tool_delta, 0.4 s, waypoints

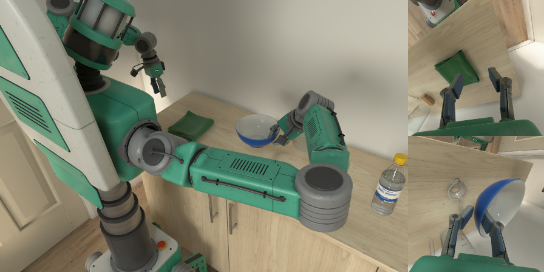R 185 666 852, -39 81 44, -54 -59 60, 13. L -237 677 1234, 12 99 -8, -58 13 80, 50. Base. Camera 837, -4 60 80, 100 7 0

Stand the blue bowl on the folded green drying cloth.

R496618593499506492487 L500500500500500500500 B500500500
